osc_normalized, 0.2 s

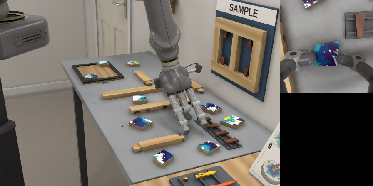R 381 -429 836, 16 -19 -97, -73 -69 2, 36, tips 0 -31 158, 30 125 156, 0 28 160, -30 125 157. Base. Camera -577 -792 1355, 80 44 -40, 48 -88 0

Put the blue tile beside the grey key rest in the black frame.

[0.006, 0.019, 0.064, 0.000, 0.000, 0.000, 0.73, 0.000, 0.000, 0.000, 0.000, 0.000, 0.000, 0.000, 0.000, 0.000, 0.000, 0.000, 0.000, 0.000, 0.000, 0.000]
